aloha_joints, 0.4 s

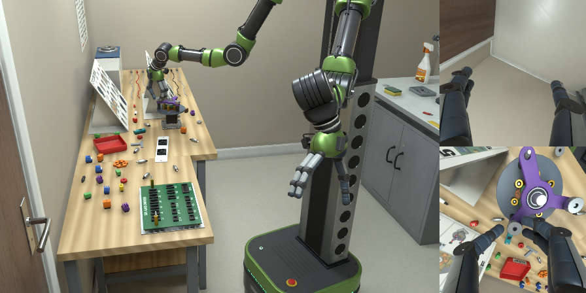R joints 42 21 71 -13 -58 -158, 495 -611 953, -3 6 -100, -50 87 7, 29, tips 0 -23 145, 12 22 147, -12 23 146. L joints 41 37 77 -30 -114 -46, 532 685 1139, 33 34 -88, -94 6 -33, 126, tips 0 75 145, 12 -74 147, -12 -74 147. Torso joints 797. Base. Camera 1102 1327 1654, -40 -81 -43, -90 44 1
[0.716, 0.637, 1.335, -0.523, -1.987, -0.804, 1.00, 0.000, 0.075, 0.145, 0.012, -0.074, 0.147, -0.012, -0.074, 0.147, 0.728, 0.371, 1.247, -0.219, -1.019, -2.760, 0.23, 0.000, -0.023, 0.145, 0.012, 0.022, 0.147, -0.012, 0.023, 0.146, 0.797, 0.000, 0.000, 0.000]

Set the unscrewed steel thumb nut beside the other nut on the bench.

[0.715, 0.637, 1.335, -0.524, -1.987, -0.803, 1.00, 0.000, 0.075, 0.145, 0.012, -0.074, 0.147, -0.012, -0.074, 0.147, 0.728, 0.371, 1.246, -0.219, -1.019, -2.759, 0.13, 0.000, -0.017, 0.145, 0.012, 0.017, 0.147, -0.012, 0.016, 0.146, 0.797, 0.000, 0.000, 0.000]
